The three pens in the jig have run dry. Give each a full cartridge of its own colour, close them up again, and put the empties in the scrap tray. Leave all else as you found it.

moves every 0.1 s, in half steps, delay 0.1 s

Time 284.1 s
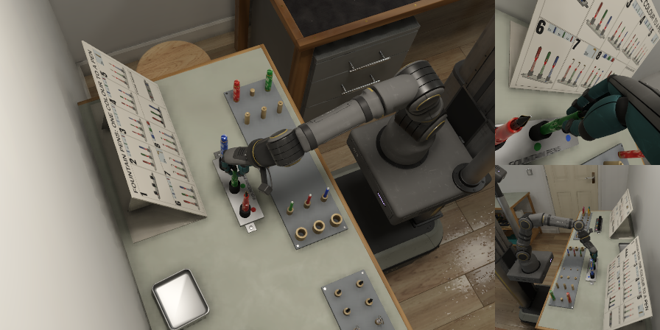C564 R505794390502600501406501533004t513531605i518549606m503545605e600738417

R499500502499400502500i500491497
R498500501499400502500t500511496i500490497
R498500501499400502500t500512495i499489496
R498500501499400502500t501513495m501497498
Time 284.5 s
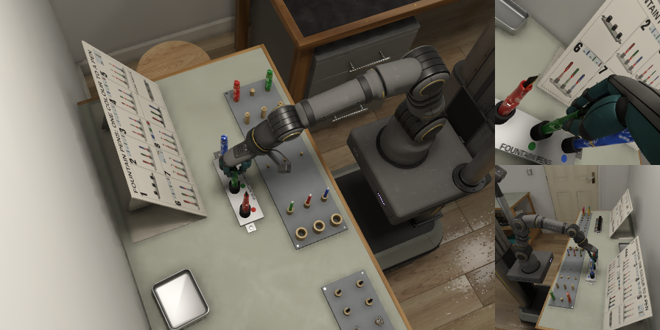C564 R506794390501600501402502479003t513532604i518550606m503546605e603736424

R499498502499400502500
R499498502499398502500
R500498500498398499500
R500498500498398499500
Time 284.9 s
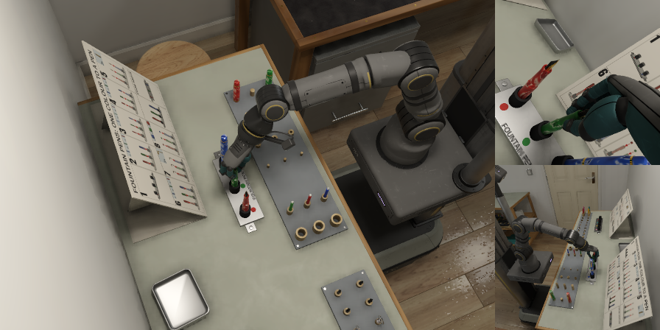C564 R505794390500600502427502432003t513532604i518550606m503546605e597737428

R500498500498398499500
R499500502498398499500
R499500502498402499500
R499500502498416499500
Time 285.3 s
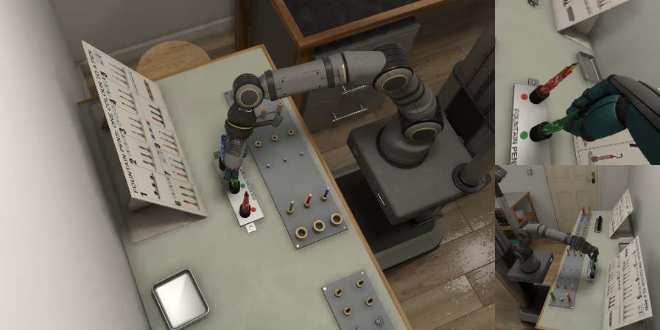C564 R505794390500600502473502404004t512532604i518549606m503546605e585744430

R501500502498434499500
R501498502500458500500
R499496502500476500500
R499494502500490500500t503508498i499492497m500497499
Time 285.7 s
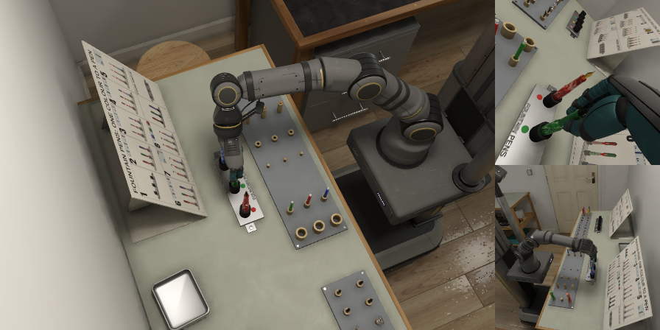C564 R505794391499600501513501401004t512532604i518550606m504547605e575753430

hold
hold
Rt502510497i500492497m500499500
hold
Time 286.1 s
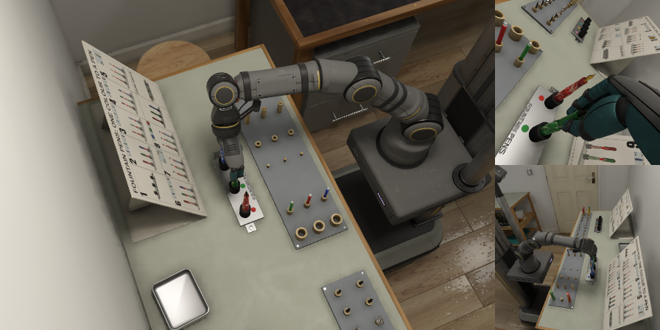C564 R505793391499600501518501402004t513530605i517549605m503545605e573754430

hold
R500496500
R500494500
R500488500
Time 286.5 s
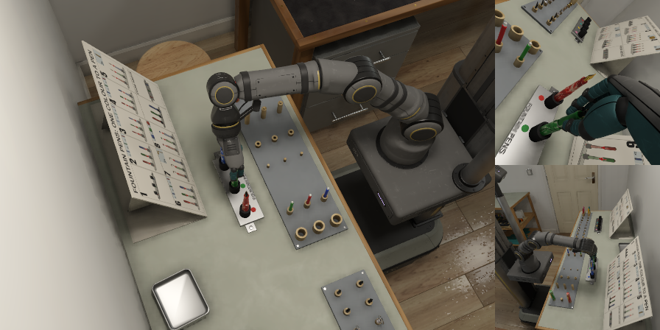C564 R505793391499600501518501402004t513531605i518549605m503546605e573754430

R499486502
R499482502
R499482502
R500480500
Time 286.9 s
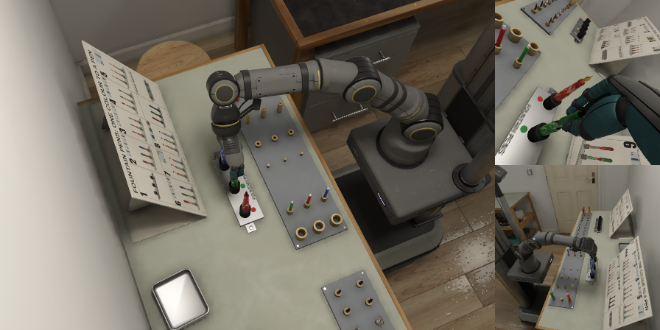C564 R505791391499600501518501402004t513531605i518549605m503546605e573755430

R500480500
R500480500
R500482500
R500486500
